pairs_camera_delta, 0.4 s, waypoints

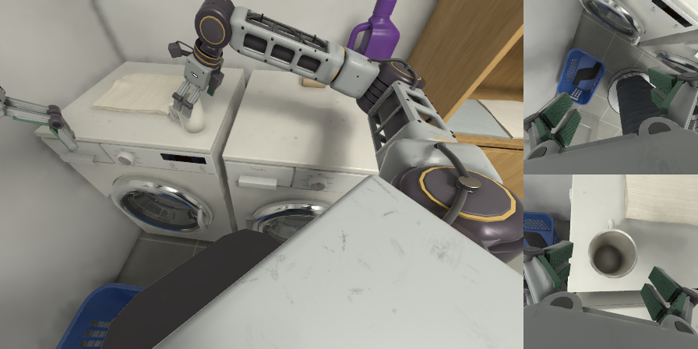R -197 -216 587, -46 40 79, 38 -72 58, 112. L -379 -27 325, 0 63 78, 79 -47 38, 112. Camera 424, 0 -63 -78

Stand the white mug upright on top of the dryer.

R: position x=-26 y=+24 z=+47 rotation rx=+0.2 ry=-0.1 rz=+0.1 grip=+1 | L: position x=+0 y=+0 z=+0
